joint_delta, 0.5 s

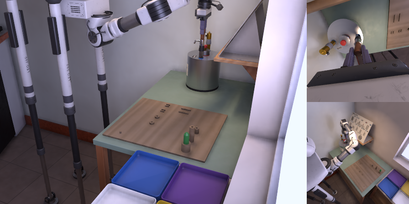R joints 12 114 -83 87 -66 97 79, 669 310 338, 0 1 -100, 0 -100 -1, 22. Torso joints 667. Base. Camera 1095 -1257 741, -37 81 -46, 91 41 0

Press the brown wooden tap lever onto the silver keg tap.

R497500498497503504499511
